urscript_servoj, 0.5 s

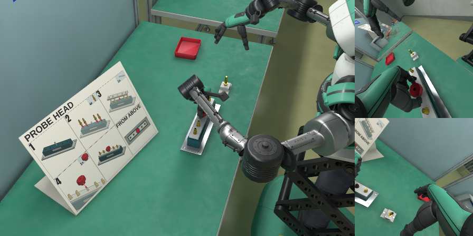R joints 90 42 -57 119 -120 104 -116, 486 -104 220, 0 0 -100, 100 0 0, 96, tips 15 -12 123, 21 106 124, 4 106 125, -13 107 122, -28 104 102. L joints 101 56 -93 97 120 -63 -52, 501 149 90, -1 -2 -100, -8 100 -2, 23, tips 15 -20 124, 15 -73 126, 7 -43 74, -10 -40 66, -22 -39 60. Torso joints 220. Base. Camera 203 1074 1036, 28 -64 -71, -92 -40 0
servoj([1.5659, 0.7256, -0.9953, 2.0780, -2.0910, 1.8143, -2.0276]) # right
rq_move(0) # right
set_thumb([0.015, -0.012, 0.123]) # right
set_index([0.021, 0.106, 0.124]) # right
set_middle([0.004, 0.106, 0.125]) # right
set_ring([-0.013, 0.107, 0.122]) # right
set_little([-0.028, 0.104, 0.102]) # right
servoj([1.7592, 0.9846, -1.6213, 1.6927, 2.1020, -1.1050, -0.9145]) # left
rq_move(193) # left
set_thumb([0.015, -0.020, 0.124]) # left
set_index([0.015, -0.073, 0.126]) # left
set_middle([0.007, -0.043, 0.074]) # left
set_ring([-0.010, -0.040, 0.066]) # left
set_little([-0.022, -0.039, 0.060]) # left
set_torso([0.220])
set_base([0.000, 0.000, 0.0000])

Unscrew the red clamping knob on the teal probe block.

servoj([1.5663, 0.7247, -0.9958, 2.0779, -2.0913, 1.8149, -2.0271]) # right
servoj([1.7590, 0.9855, -1.6212, 1.6930, 2.1021, -1.1049, -0.9149]) # left
rq_move(241) # left
set_thumb([0.016, -0.033, 0.122]) # left
set_index([0.017, -0.059, 0.123]) # left
set_middle([0.007, -0.043, 0.069]) # left
set_ring([-0.010, -0.040, 0.061]) # left
set_little([-0.021, -0.040, 0.056]) # left
